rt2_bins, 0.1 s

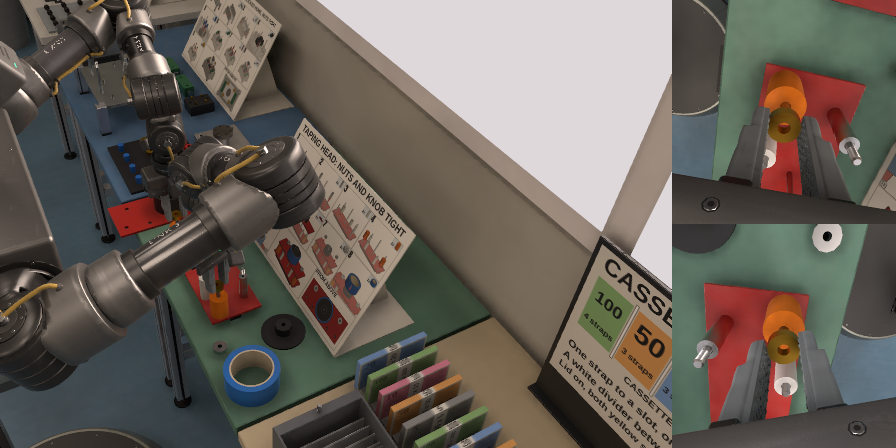R 395 -43 109, 0 0 -100, -94 -34 0, 23. L 393 187 108, 0 0 -100, 100 0 0, 23. Camera 105 -903 1064, 40 63 -66, 87 -49 6

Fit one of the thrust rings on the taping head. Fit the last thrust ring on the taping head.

0 128 128 127 128 128 128 255 128 128 126 128 128 128 255
